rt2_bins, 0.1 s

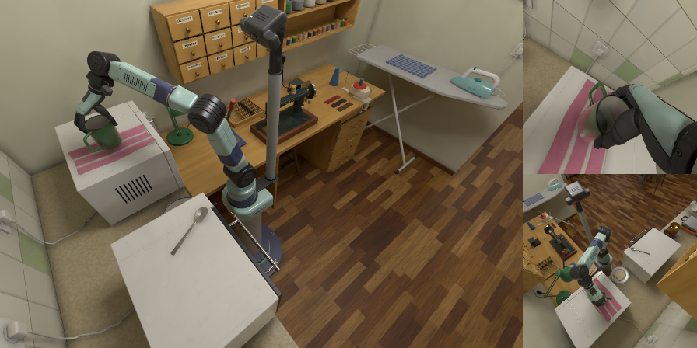R 424 -308 127, 0 0 -100, 99 -12 0, 83, tips 15 -2 125, 21 95 125, 4 97 126, -13 95 122, -27 95 107. Camera 391 637 711, -40 -51 -77, -79 62 0

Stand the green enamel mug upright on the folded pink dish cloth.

0 128 128 122 128 128 128 73 128 128 128 128 128 128 128 128 128 128 128 128 128 128 128
